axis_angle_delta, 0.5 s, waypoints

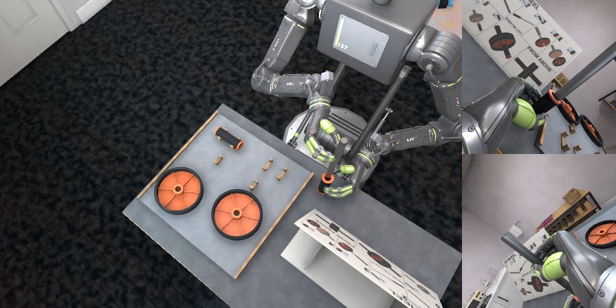R 480 150 284, 30 95 -9, 95 -30 2, 13, tips 15 32 124, 20 61 125, 4 60 125, -12 58 121, -28 58 109. L 474 157 67, 70 -70 -14, -71 -70 -1, 26, tips 16 -26 124, 21 -66 125, 4 -67 125, -12 -66 121, -28 -63 109. Base. Camera 941 250 1156, -30 -34 -89, -62 78 -8

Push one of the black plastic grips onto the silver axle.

right position: -0.1 0.0 -0.7; gripper: 0.0; thumb: 0.1 3.3 -1.5; index: 0.0 -1.5 -0.5; middle: 0.1 -1.3 -0.6; ring: 0.0 -0.3 -0.1; little: 0.0 0.0 0.0
left position: 0.0 0.0 0.0; gripper: 1.1; thumb: 0.2 -3.3 -1.3; index: -0.1 1.9 -0.6; middle: 0.1 1.0 -0.4; ring: 0.0 0.4 -0.1; little: 0.0 0.0 0.0
base: 0.0 0.0 0.0
